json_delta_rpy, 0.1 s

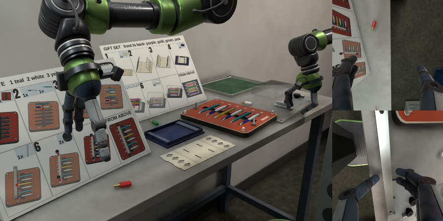R 128 -61 28, 29 -3 -96, 96 8 28, 35, tips 0 -27 145, 12 26 146, -12 26 147. L 120 828 187, 0 0 -100, -99 13 0, 126, tips 0 75 145, 12 -74 147, -12 -74 147. Base. Camera -395 1100 449, 69 -64 -34, -68 -73 -1

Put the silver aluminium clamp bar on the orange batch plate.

{"right": {"position": {"x": 0.9, "y": 0.0, "z": -1.1}, "rotation": {"roll": -0.1, "pitch": 2.8, "yaw": 0.0}, "grip": 0.23, "thumb": {"thumb_x": 0.0, "thumb_y": 5.0, "thumb_z": -1.0}, "index": {"index_x": 0.0, "index_y": -3.4, "index_z": 0.1}, "middle": {"middle_x": 0.0, "middle_y": -4.0, "middle_z": -1.0}}}
